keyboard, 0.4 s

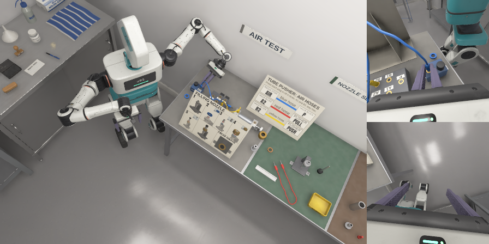R -209 1531 714, 0 100 0, -90 0 -45, 128. L 268 1642 1101, -59 64 -49, -64 0 77, 14. Base. Camera 2592, 7 90 44, 100 -8 0

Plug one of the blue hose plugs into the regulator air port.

L> f16 s1 k2 j3 x14
